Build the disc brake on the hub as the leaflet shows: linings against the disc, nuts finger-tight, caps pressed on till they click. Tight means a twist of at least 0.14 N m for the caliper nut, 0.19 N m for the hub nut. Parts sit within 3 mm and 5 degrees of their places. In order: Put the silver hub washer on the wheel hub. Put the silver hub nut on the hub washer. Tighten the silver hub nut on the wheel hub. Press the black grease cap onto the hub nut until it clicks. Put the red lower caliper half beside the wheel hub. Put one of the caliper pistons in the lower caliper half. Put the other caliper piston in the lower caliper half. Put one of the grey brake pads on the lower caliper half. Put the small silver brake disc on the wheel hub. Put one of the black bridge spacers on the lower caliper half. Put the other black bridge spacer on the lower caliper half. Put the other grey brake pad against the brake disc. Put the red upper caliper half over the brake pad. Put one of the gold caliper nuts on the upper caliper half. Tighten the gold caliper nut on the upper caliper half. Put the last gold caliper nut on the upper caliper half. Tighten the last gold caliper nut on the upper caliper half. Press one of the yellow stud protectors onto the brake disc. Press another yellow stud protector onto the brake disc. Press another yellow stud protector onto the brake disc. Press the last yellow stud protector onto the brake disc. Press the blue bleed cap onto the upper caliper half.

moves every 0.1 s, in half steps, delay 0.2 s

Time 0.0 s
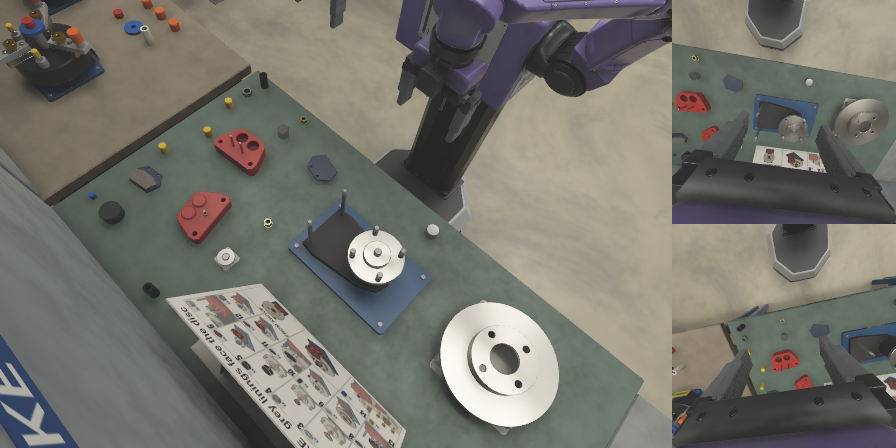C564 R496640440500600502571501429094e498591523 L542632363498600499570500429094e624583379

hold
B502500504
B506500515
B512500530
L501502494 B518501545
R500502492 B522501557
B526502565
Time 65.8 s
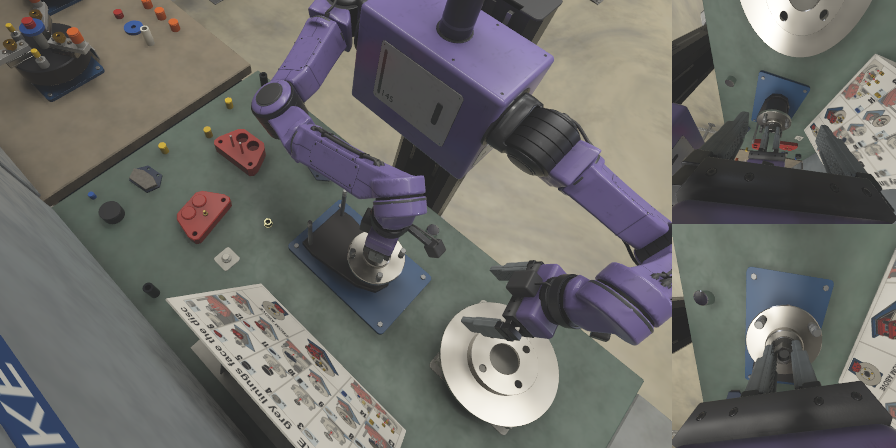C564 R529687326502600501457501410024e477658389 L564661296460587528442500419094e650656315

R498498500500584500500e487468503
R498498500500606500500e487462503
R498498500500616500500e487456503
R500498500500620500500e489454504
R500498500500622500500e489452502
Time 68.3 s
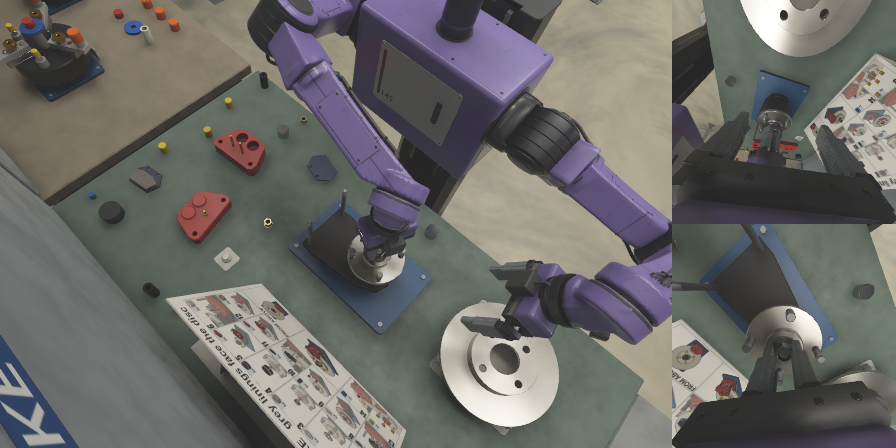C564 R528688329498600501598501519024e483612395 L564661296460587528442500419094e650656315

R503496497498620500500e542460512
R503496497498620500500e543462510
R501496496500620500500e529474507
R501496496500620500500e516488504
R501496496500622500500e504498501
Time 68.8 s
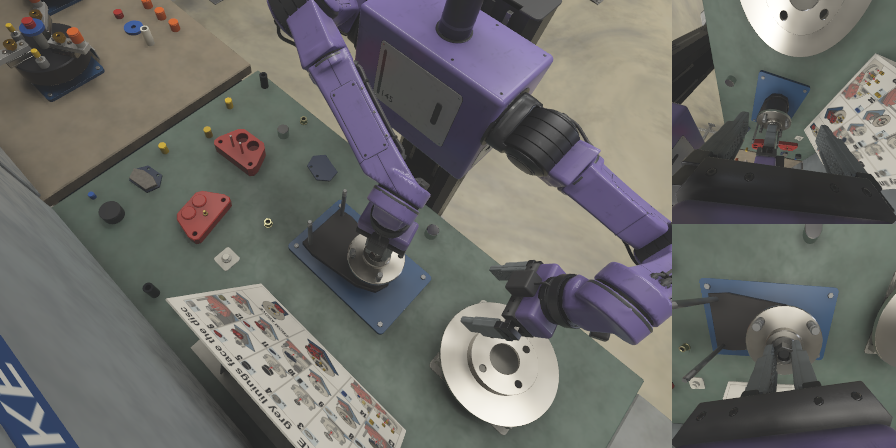C564 R529688328500600502578501437024e491604397 L564661296460587528442500419094e650656315

R500496498500622500500e506496501
R500496498500620500500e506496501
R500496498500620500500e502496500
R500496498500610500500e500500500
R498496500500592500500e500498500
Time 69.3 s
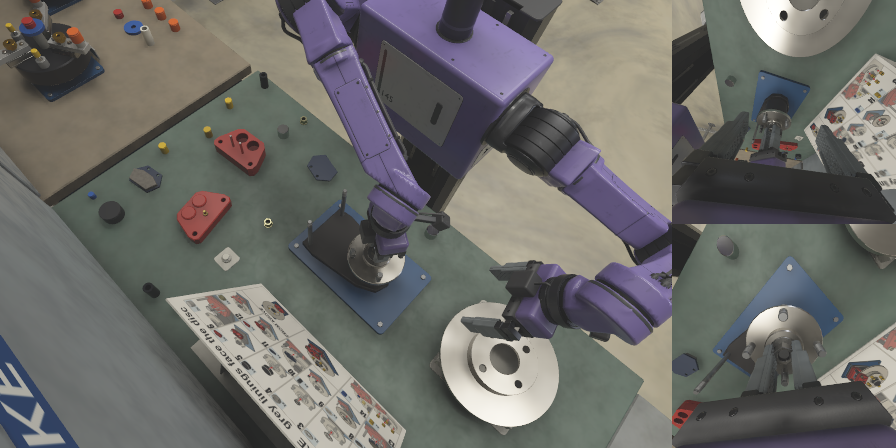C564 R529688327502600501501501400024e493603397 L564661296460587528442500419094e650656315

R498496500500564500500e500500502
Re498500502
R500496500500514502500
hold
hold
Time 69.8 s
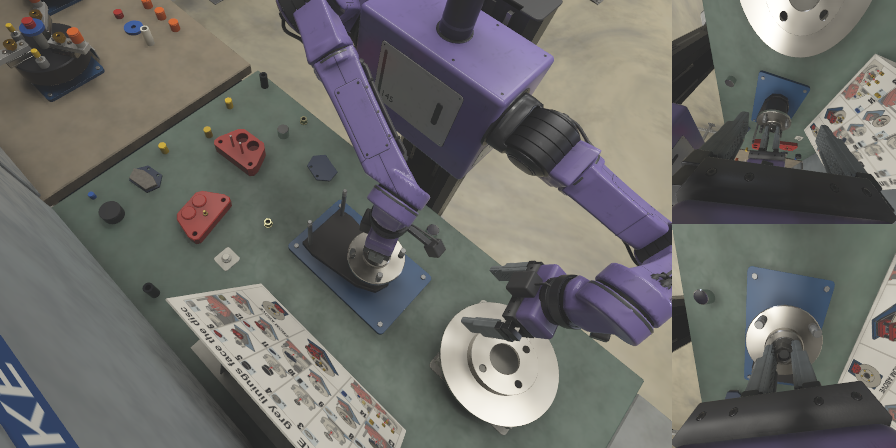C564 R529688326502600501458501409024e493603397 L564661296460587528442500419094e650656315

hold
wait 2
R500496500500500500514
hold
R500498502
hold
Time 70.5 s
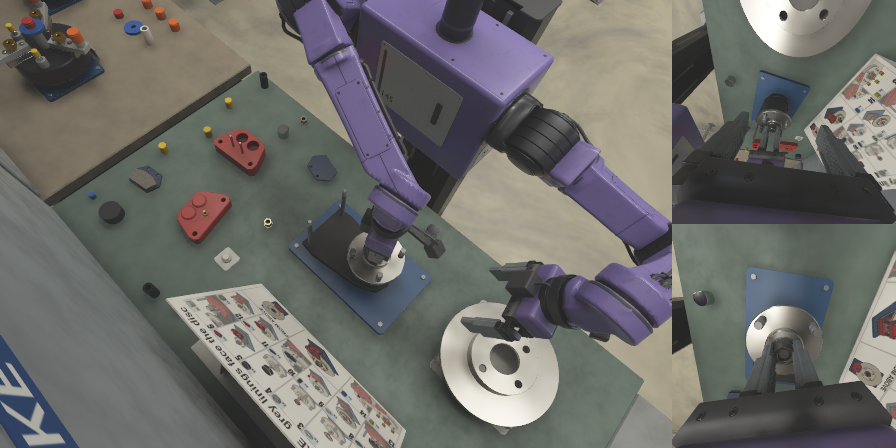C564 R529687326502600501458501409038e493603397 L564661296460587528442500419094e650656315

R500500502500488500500
R500500500500468500500
R500500500500436500500e473520494
R498500502500404500500e461532491
R498500502500382500500e453540489
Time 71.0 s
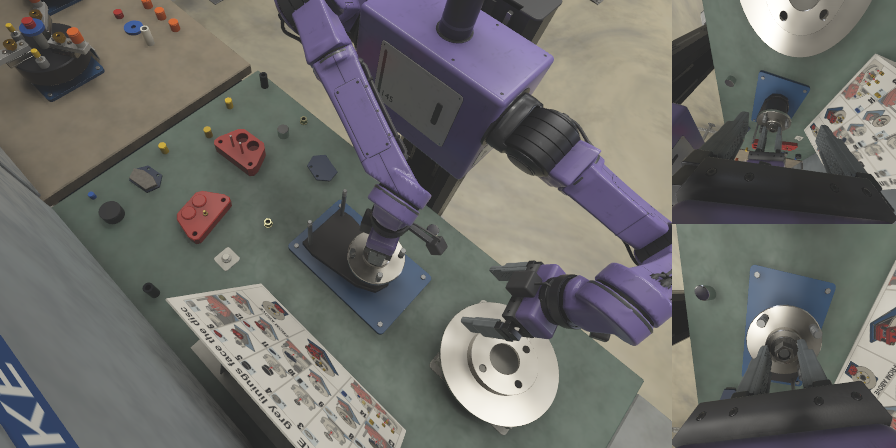C564 R529687327502600501473501404038e491604397 L564661296460587528442500419094e650656315

R498500502500370500500e455546490
R500500500500368500500e457548490
R500500500500366500500e461550489
R500500500500366500500e463552490
R498500500500364500500e467554490
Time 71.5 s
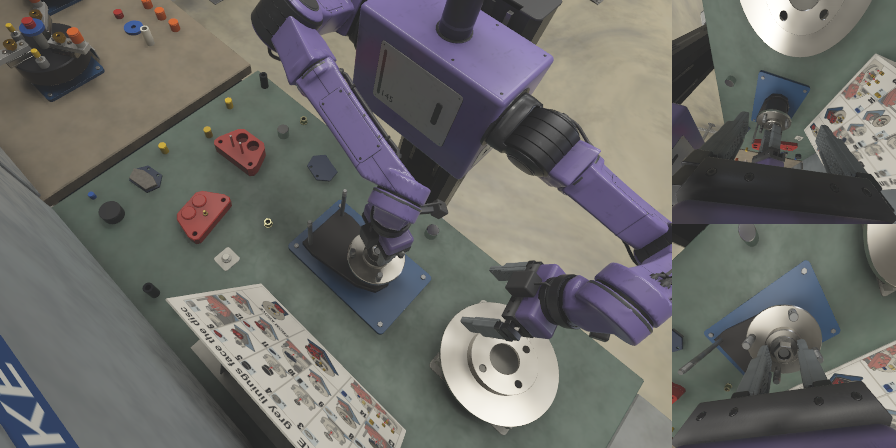C564 R529687328500600502559501419038e482613395 L564661296460587528442500419094e650656315

R498502502500364500500e471554491
R500502500500364500500e476554490
R502502500500366500500e479554491
R502500500500366500500e484554490
R500500500500366500500e485556493
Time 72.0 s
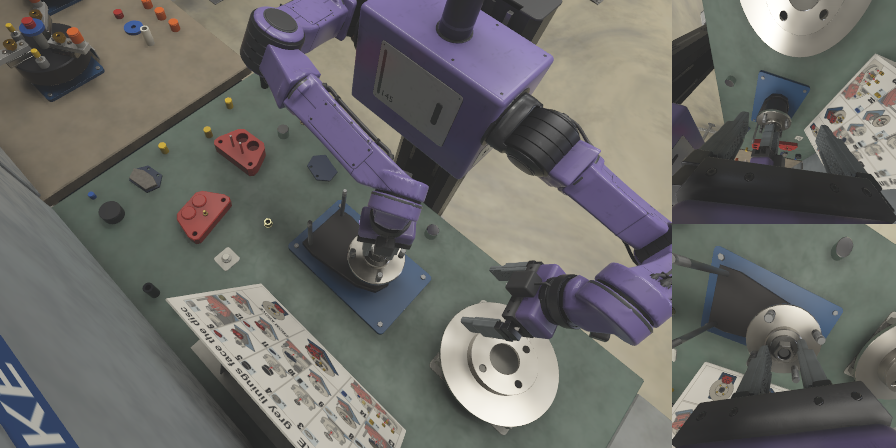C564 R528687329499600501600501504038e476625393 L564661296460587528442500419094e650656315

R500498500500364500500e489554493
R500500500500364502500e491556494
R500500500500364502500e495554493
R500500500500366500500e497554493
R500500500500366500500e499554496
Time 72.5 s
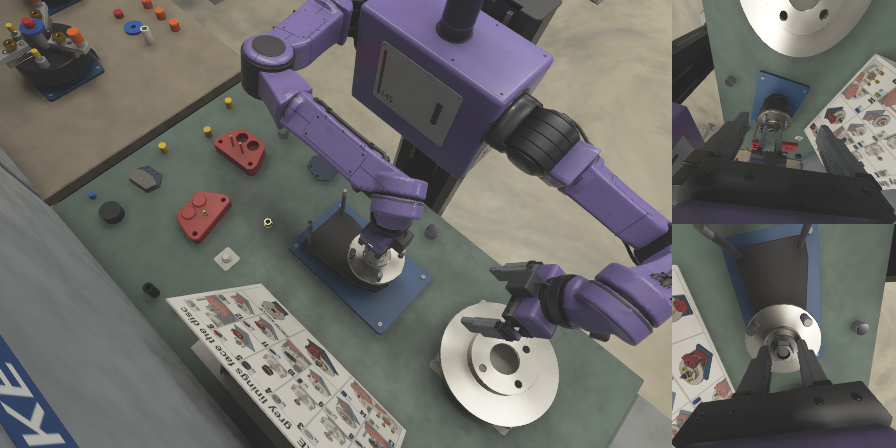C564 R527687328498600500552501585038e474636391 L564661296460587528442500419094e650656315

R498500500500366500500e501554496
R498500500498364500500e505556495
R498500500498364500500e507556495
R500500500500364500500e511554496
R500502502500366502500e513552497
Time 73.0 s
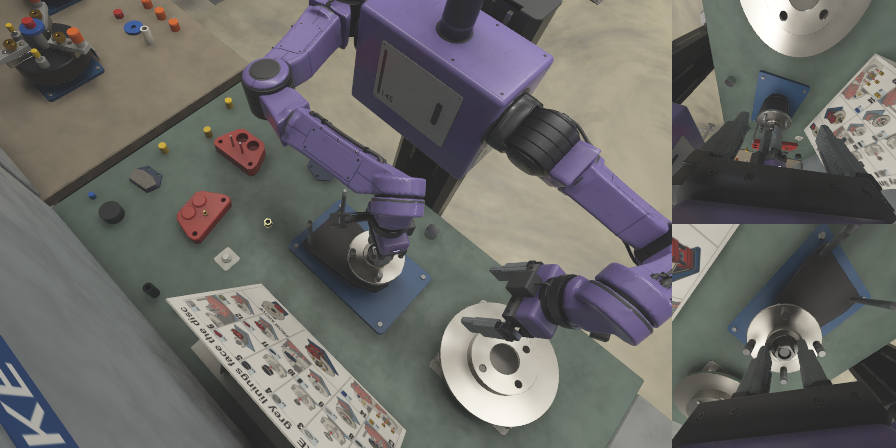C564 R526687327500600498458502591038e474648390 L564661296460587528442500419094e650656315

R502502500500366502500e511536498
R500502500500366502500e506522499
R500500500500364500500e504512499
R500500502500364500500e500506500
R500500500500364500500e500502500
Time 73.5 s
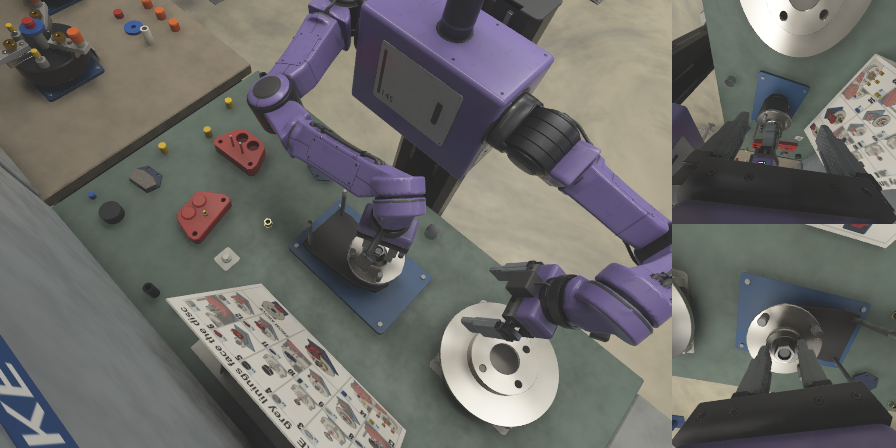C564 R527687326501600499401501516038e476655390 L564661296460587528442500419094e650656315

R500498500500364500500e498494502
R500498500500364500500e502504500
R502500500500376500500e506518499
R502500500500398500500e511528498
R500500500500428500500
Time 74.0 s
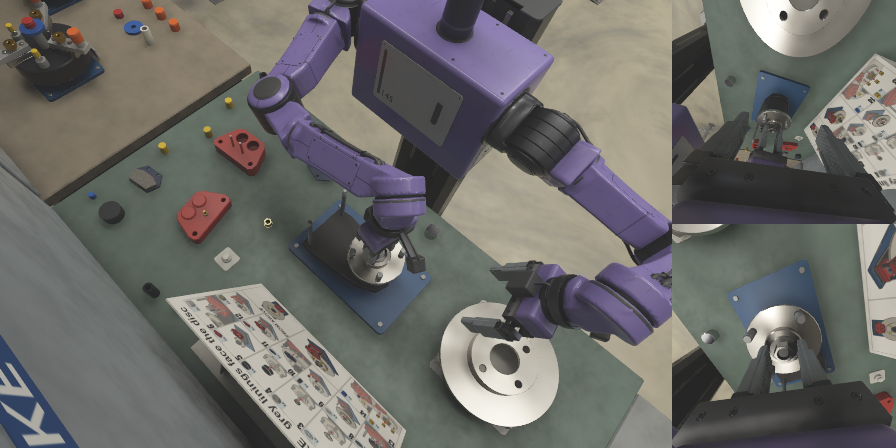C564 R529687326502600500431501427038e476656390 L564661296460587528442500419094e650656315

R500500500500460500500
hold
hold
R500500500500500500496
hold
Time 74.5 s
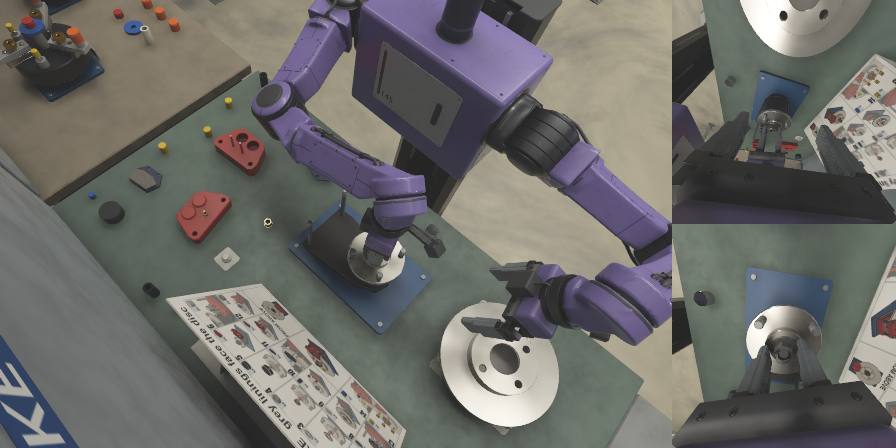C564 R529687326502600500458501409038e478659389 L564661296460587528442500419094e650656315

hold
R498498502500500500496
hold
R500500502500500500496
R500500500
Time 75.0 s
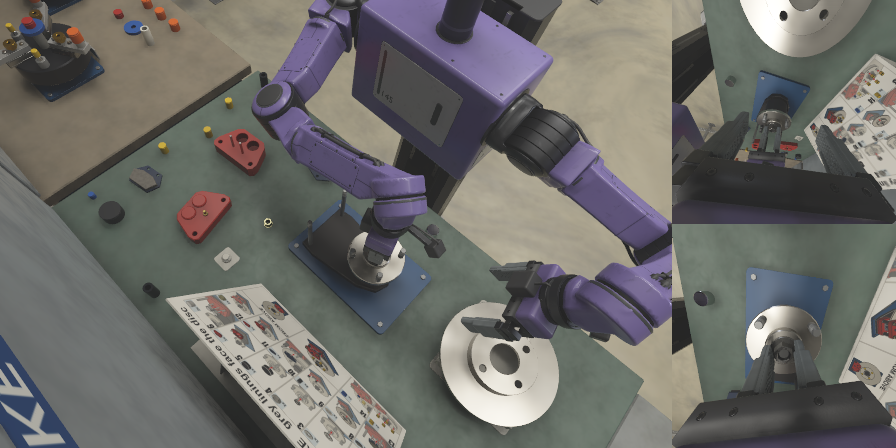C564 R529687326502600500458501409030e478659389 L564661296460587528442500419094e650656315

R500500500500500500496
hold
R500500500500500500496
hold
R500500500500500500496
R500500500500510500500
R500500500500528500500
R500500500500556500500
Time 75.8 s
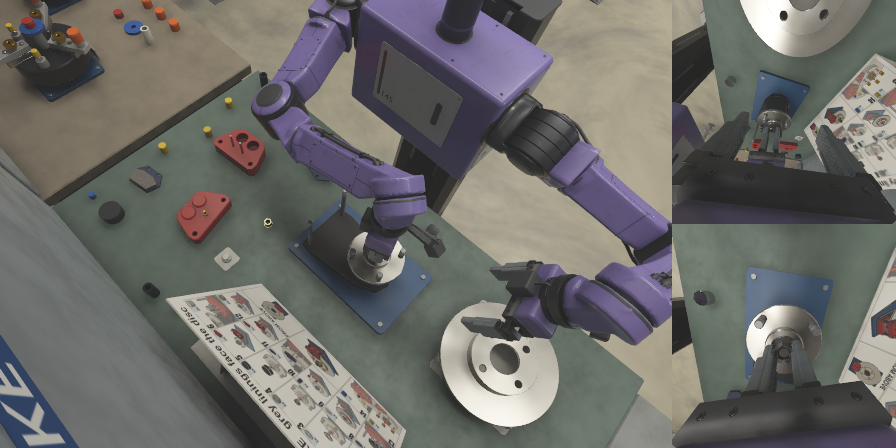C564 R529687326502600500458501409024e478659389 L564661296460587528442500419094e650656315

R500500500500586500500e487470503
R500500502500606500500e487464503
R500502502500616500500e487460503
R500502502500618500500e487456505
R500502502500620500500e487454505
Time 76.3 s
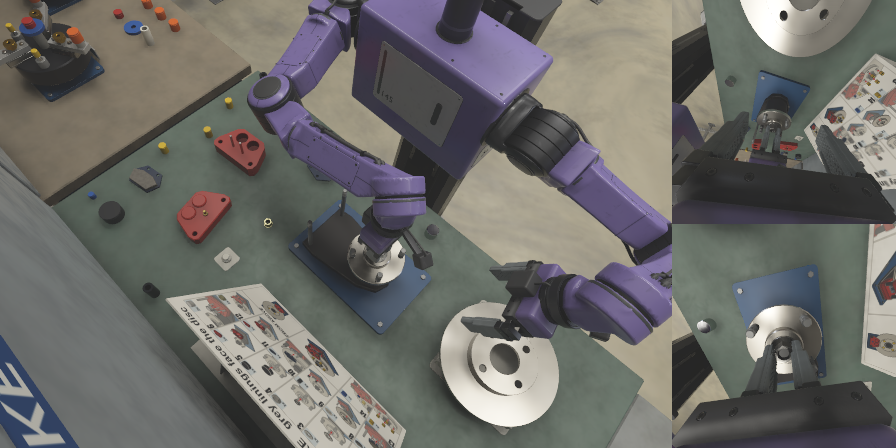C564 R528687326502600499419501442024e475653390 L564661296460587528442500419094e650656315

R500500500500622500500e490450506
R500500500500624500496e495450503
R502498498500624500500e497450505
R502498500500622500500e499448506
R502498502500622500500e501450506
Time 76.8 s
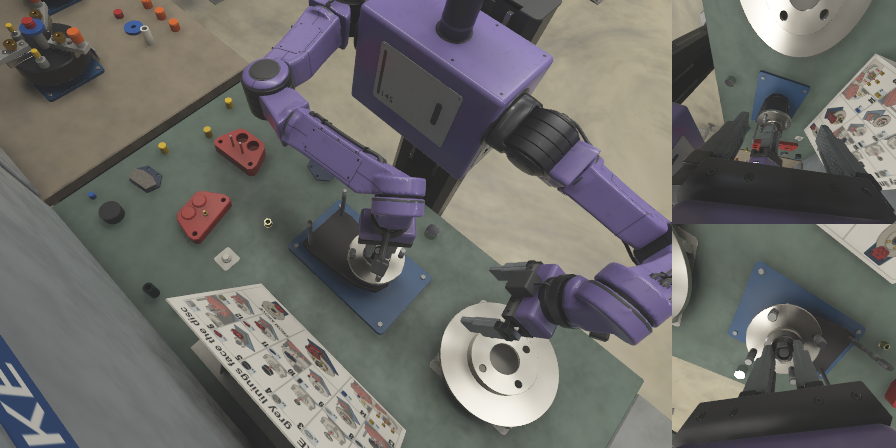C564 R527687326501600498403501524027e474643391 L564661296460587528442500419094e650656315

R502498502500620500496e503450507
R502498500500620500500e505450505
R500498500500622500500e507448506
R500498500500622500496e509448506
R500498500500622500496e513450507
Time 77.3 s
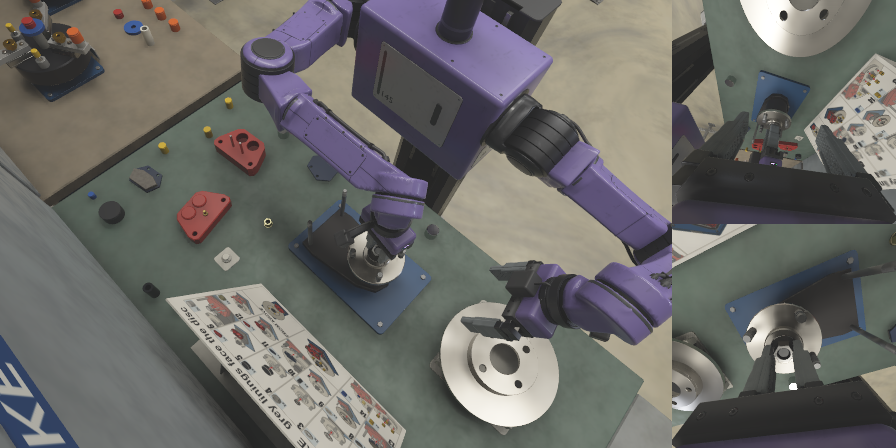C564 R527687327499600498456501590027e474632392 L564661296460587528442500419094e650656315

R500498500500620500505e515450507
R498498500500620500505e517452508
R498498502500620500505e519452508
R498498502500622500505e521452509
R498498502500622500505e524452510
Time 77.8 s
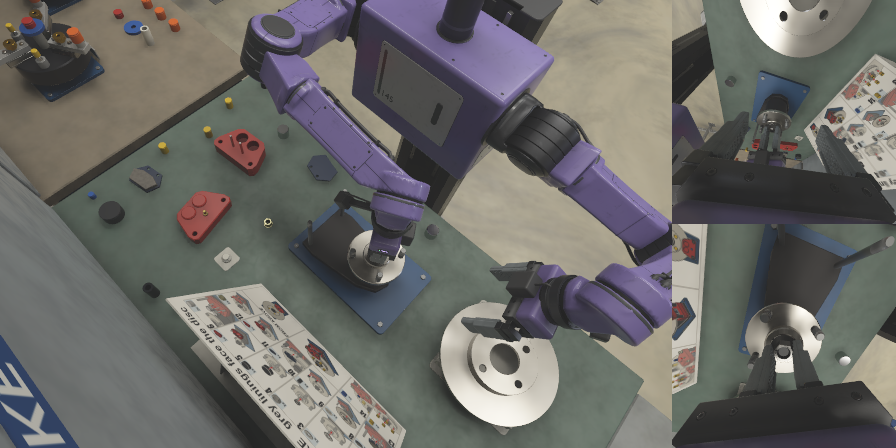C564 R527687328498600499540502591027e477622393 L564661296460587528442500419094e650656315

R500498500500622500500e528452511
R500498500500610500500e526456510
R500498500500592500505e523464507
R500498500500564500505e517476506
R500498500500538500505
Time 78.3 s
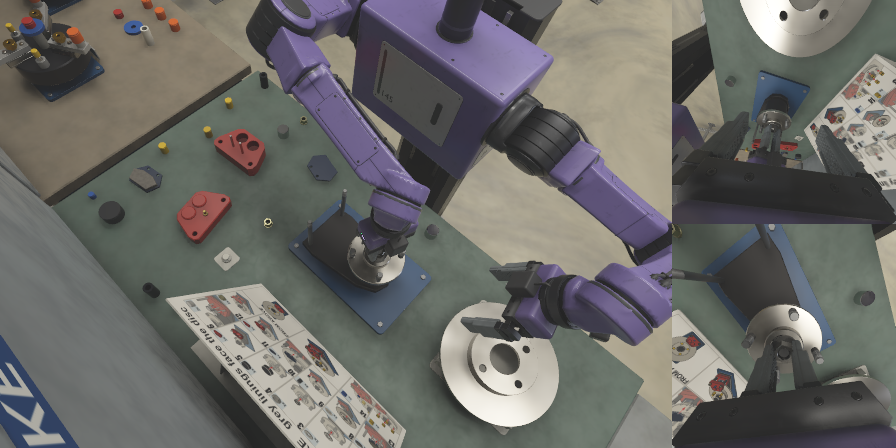C564 R527687328498600501595502531026e482613395 L564661296460587528442500419094e650656315

hold
R500500500498506500505
hold
hold
hold
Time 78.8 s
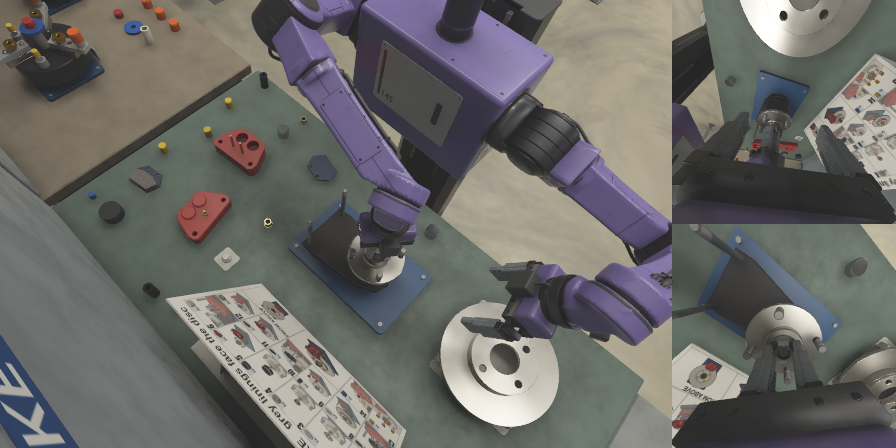C564 R528687328498600501600501509026e484611395 L564661296460587528442500419094e650656315

hold
R500500502500502500514
R500500502500502500513
hold
R500498500
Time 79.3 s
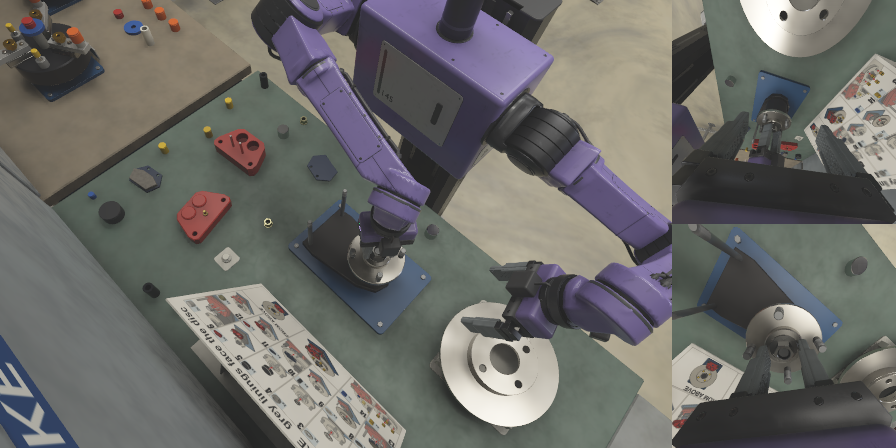C564 R528687329498600501600502509039e484611395 L564661296460587528442500419094e650656315

R500494500
R500484500
R500472500
R500460500
R500458500
R500464500
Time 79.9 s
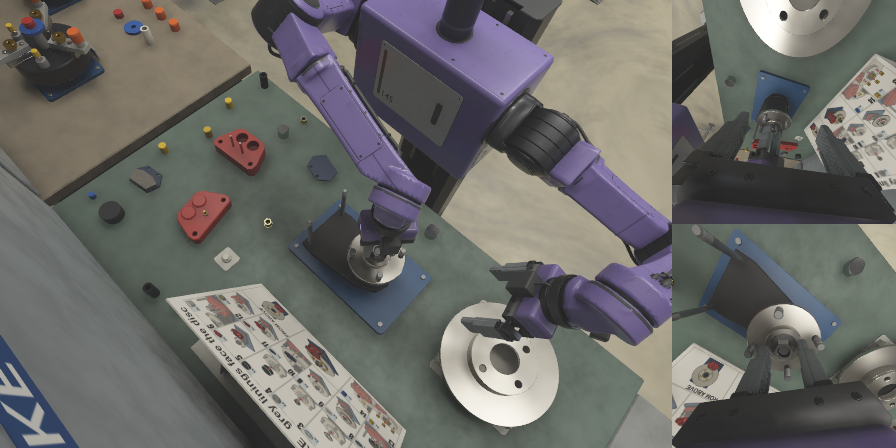C564 R528684328498600501600501508039e484609396 L564661296460587528442500419094e650656315

R500476500
R500486500
hold
hold
hold
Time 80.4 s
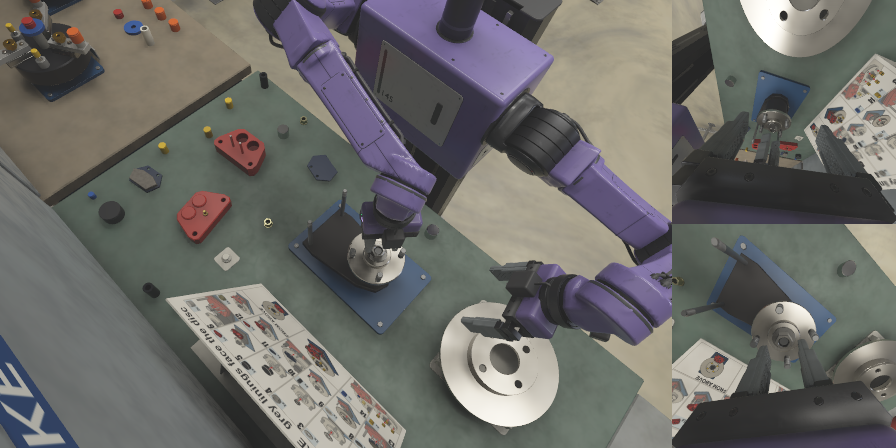C564 R528679328498600501600502508039e485607398 L564661296460587528442500419094e650656315

R491498504500502500500
R480496508500506500504
R457492517498512500500e467490525
R436488526496520499504e452484540
R414482536494526501500e439476558
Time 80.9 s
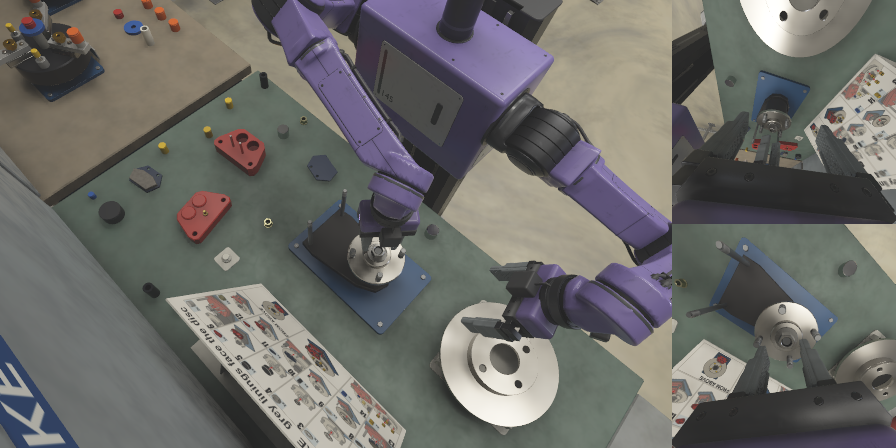C564 R525678329498600500600502505043e483606399 L564661296460587528442500419094e650656315

R396480542494532501503e437474570
R385484543494532501500e436478573
R380492540496532501500e438484574
R376500537496530501500e443492571
R375510533495528503504e446500566
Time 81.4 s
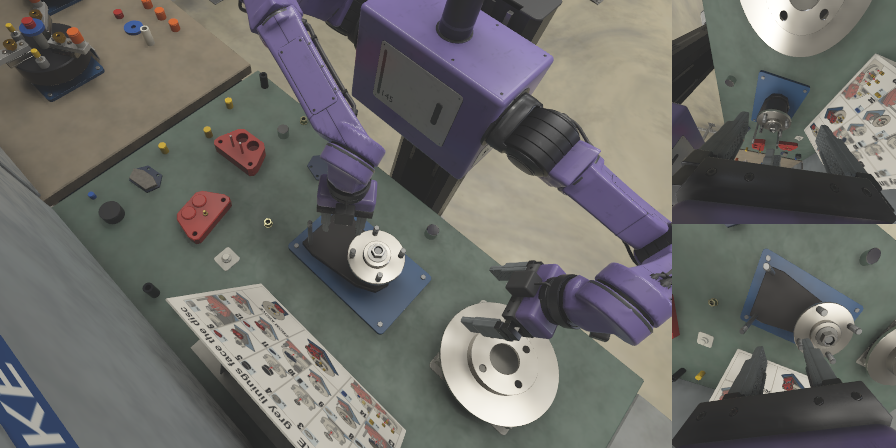C564 R505675337498600496599501484051e470602413 L564661296460587528442500419094e650656315

R376516531495526503500e451508561
R379518527495524503500e454512555
R377518525495522503500e459514552
R377518525495522503504e462516551
R375520525495524505500e464518549
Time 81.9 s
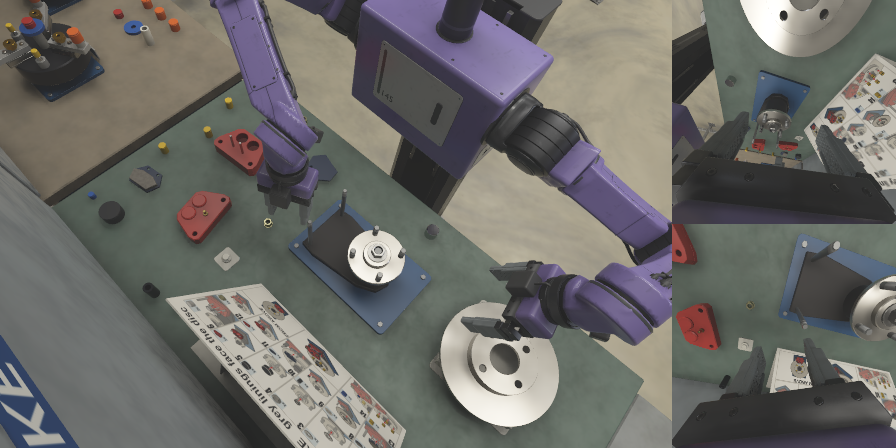C564 R479678344496600493594502466055e459603426 L564661296460587528442500419094e650656315

R377520527495524505500e467520546
R377520527495524505500e469522544
R377520527495524503503e472524541
R377520527495524503500e473526535
R375522527495524503500e474526531
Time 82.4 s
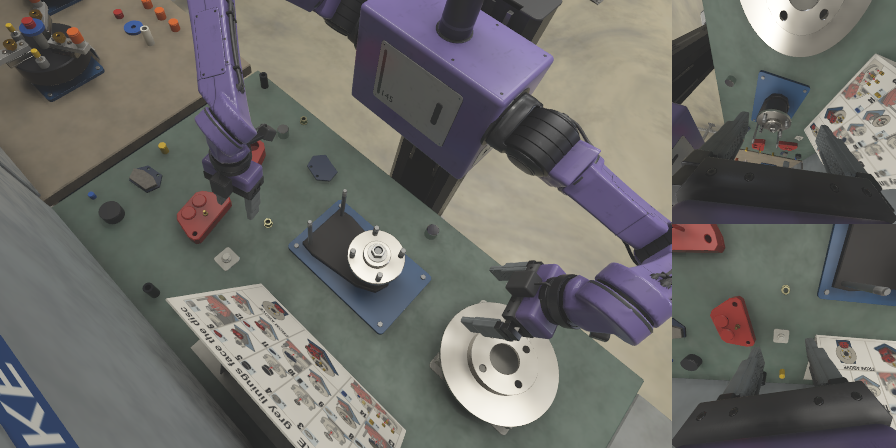C564 R454682349492599490587502451062e452608436 L564661296460587528442500419094e650656315

R374522529495524503500e477528530
R372524530495524505504e477528528
R374524531495522505500e481530522
R376526529495522505500e482530516
R377530525495522503500e484534509
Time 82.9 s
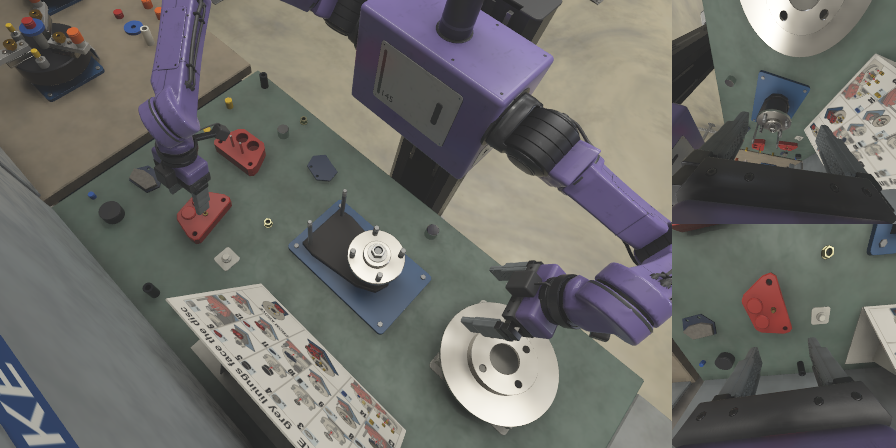C564 R427687355488599488577502436066e447614442 L564661296460587528442500419094e650656315

R378536523495522503500e484538498
R379544519495520505500e484542490
R383550516495518505500e486546480
R386556513497518505500e488550473
R391558512497518505500
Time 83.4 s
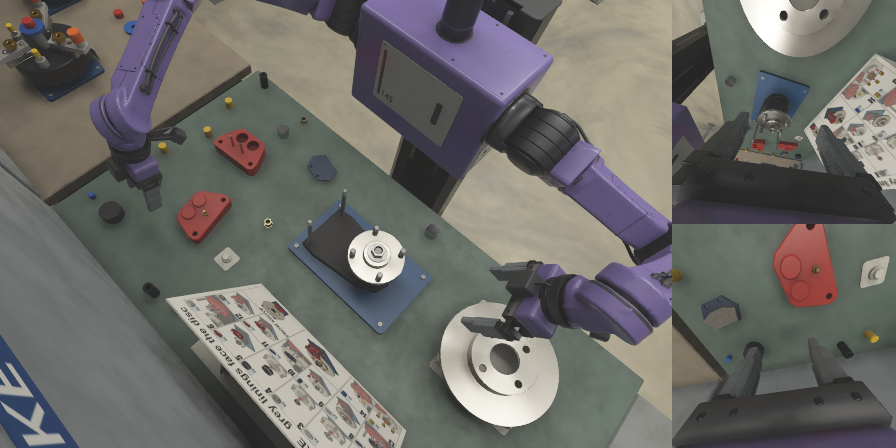C564 R402695360484598487567501426066e444622442 L564661296460587528442500419094e650656315

R399554510497516505500
R414548509497512505500
R435536506497510505500
R456522504
R477510501
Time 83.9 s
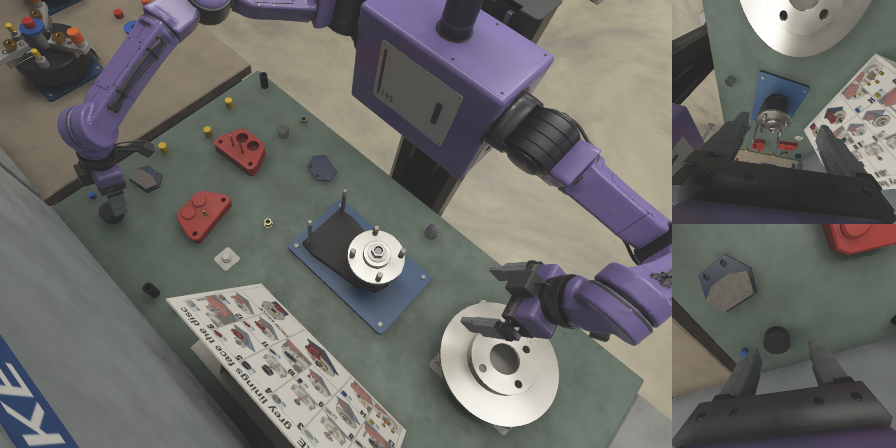C564 R382706362480597487558501419066e442633434 L564661296460587528442500419094e650656315

R490504500
hold
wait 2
R500504498
R498510498500500500503
R495520495
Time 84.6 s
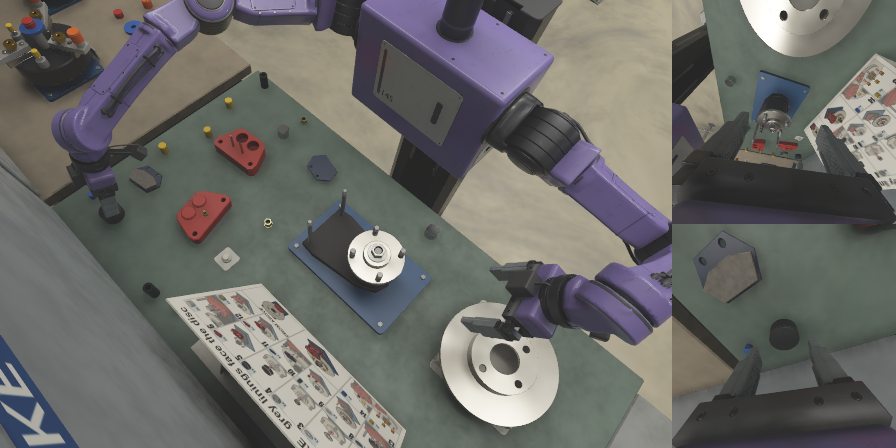C564 R379707363479597487557501418066e442635432 L564661296460587528442500419094e650656315

R493532494500502500494
R491540494
R491546494
R493542496
R496536499
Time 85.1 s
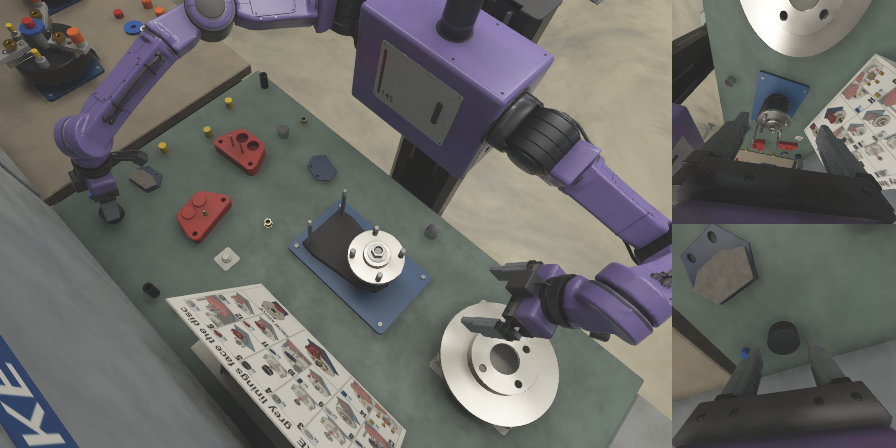C564 R378713362479597487557501418062e443639429 L564661296460587528442500419094e650656315

R500524500
R500516500
hold
R500504500
hold
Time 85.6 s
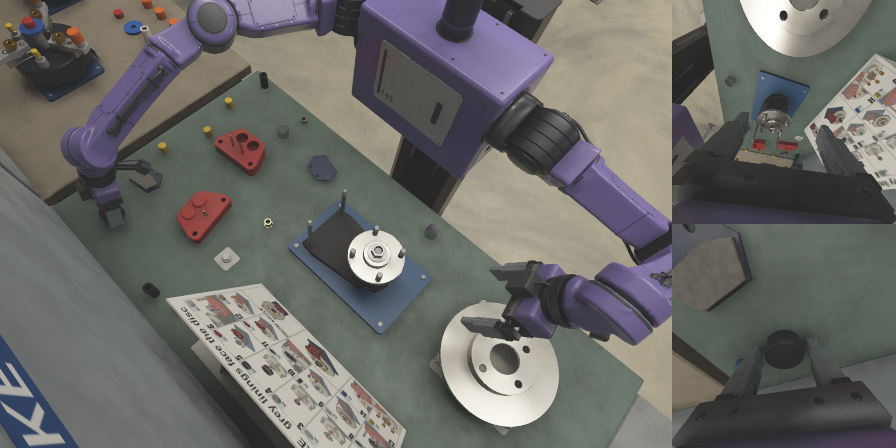C564 R377719361479597487557501418062e443642427 L564661296460587528442500419094e650656315

hold
hold
R500500500500500500460
R500500500500500500460
R500500500500500500460
R500500500500500500490
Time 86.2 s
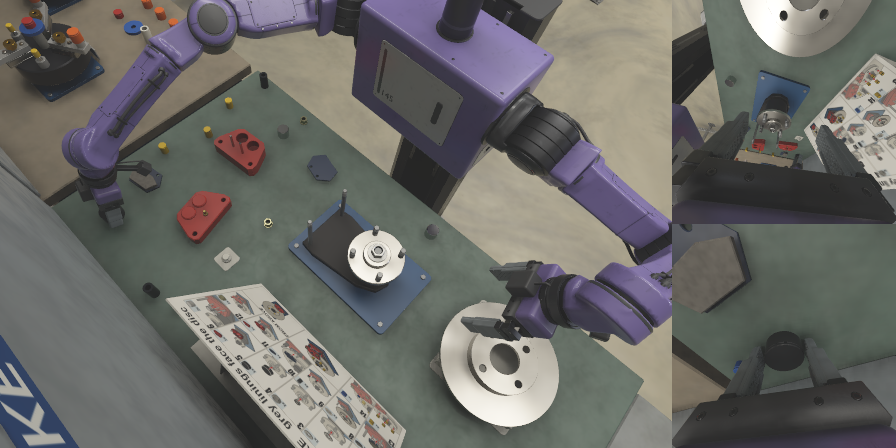C564 R377719361479597487557501418048e443643427 L564661296460587528442500419094e650656315

R500500500500500500490
R500500500500500500490
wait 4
R500494500
R502486500
R504472501
R508460500
R521446497e497464524
R540438497e496452534
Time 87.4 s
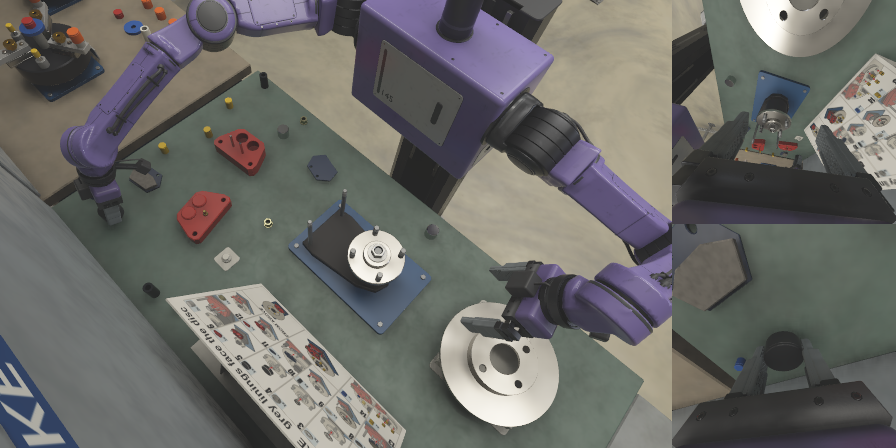C564 R378715361479597487557501418048e443640428 L564661296460587528442500419094e650656315

R563434496e498438545
R583434497e501430549
R599434498
R609434498
R613436497
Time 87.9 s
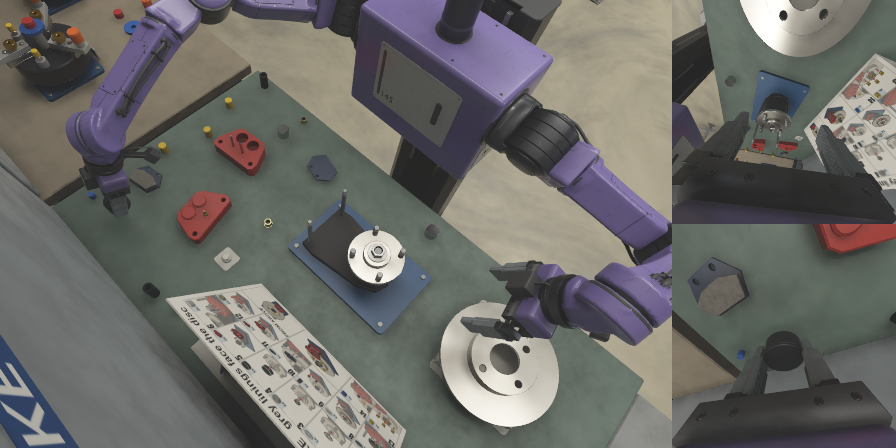C564 R391702360478597487557501418048e443627437 L564661296460587528442500419094e650656315

R613438497
R614442493500498498500
R617444490e523450518
R621454483500496498500e523456505
R623462475500494498500e524458493
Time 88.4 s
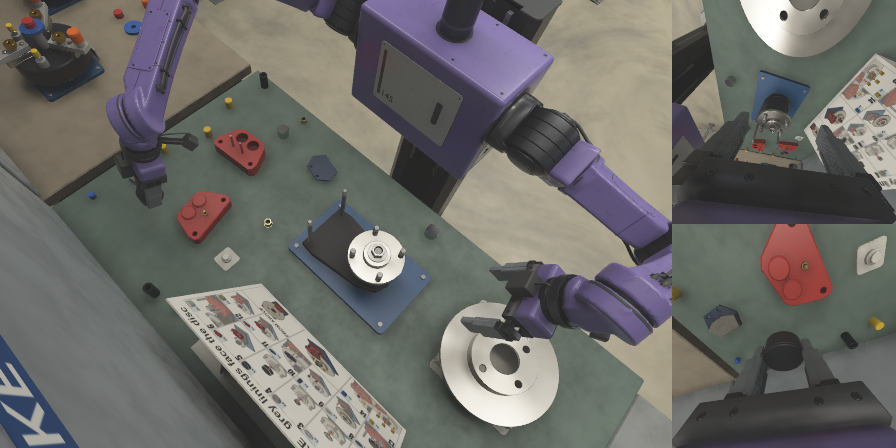C564 R414690359478597486557501418048e447613444 L564661296460587528442500419094e650656315

R626470469502494498500e527460480
R627476468502492498500
R627482468500492498500
R624484469500492498500
R624484469500492500500e535468463
